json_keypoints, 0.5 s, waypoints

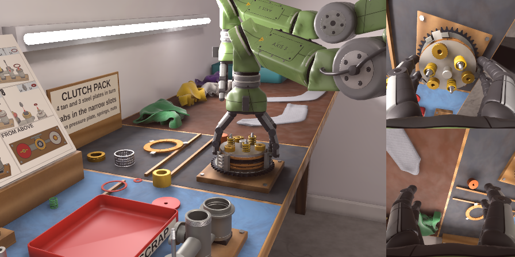R 454 -338 141, 1 0 -100, -12 99 0, 126, tips 18 -74 147, 18 74 147, -18 74 147, -18 -74 147. L 365 -58 66, 0 0 -100, -100 -10 0, 113, tips 18 60 147, 18 -69 147, -18 -68 146, -18 70 147. Base. Camera 247 833 391, 25 -92 -29, -96 -26 -1
{"right": {"points": [453.8, -338.0, 261.2, 463.4, -410.4, 141.2, 445.6, -265.3, 141.3], "thumb": [18.4, -73.8, 146.7], "index": [18.4, 73.7, 146.7], "middle": [-18.4, 73.7, 146.7], "ring": [-18.4, -73.7, 146.7]}, "left": {"points": [365.9, -57.8, 186.0, 299.5, -64.2, 66.3, 431.4, -51.6, 65.7], "thumb": [18.3, 59.8, 146.6], "index": [18.4, -68.7, 147.0], "middle": [-18.4, -68.3, 146.4], "ring": [-18.4, 70.2, 146.9]}, "base": [0.0, 0.0, 0.000]}

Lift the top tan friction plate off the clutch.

{"right": {"points": [454.1, -337.9, 261.1, 463.6, -410.3, 141.1, 445.8, -265.3, 141.2]}, "left": {"points": [366.4, -57.8, 185.9, 312.0, -63.1, 66.2, 419.7, -52.7, 65.7], "thumb": [18.3, 41.9, 148.3], "index": [18.4, -35.5, 150.6], "middle": [-18.4, -33.5, 149.7], "ring": [-18.4, 37.6, 151.8]}}
